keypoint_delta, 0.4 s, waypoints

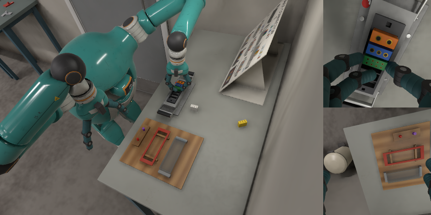R -251 533 356, 0 100 0, 59 0 81, 126, tips 0 -75 146, 12 74 147, -12 74 147. L -41 732 662, -8 99 -6, 98 7 -19, 20, tips 0 20 145, 12 -26 147, -12 -8 143. Base. Camera 793, -12 79 60, 99 15 0

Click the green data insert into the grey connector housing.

R500500500 L500500500525501495475498505t500512500i500492500m500480504
